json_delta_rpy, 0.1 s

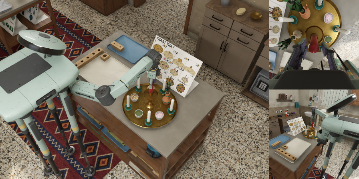R 590 -395 1048, 1 0 -100, -87 -49 -1, 47. Base. Camera -315 -1086 2377, 46 43 -78, 69 -73 1

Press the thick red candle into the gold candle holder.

{"arm": {"position": {"x": -2.4, "y": 3.3, "z": 16.9}}}
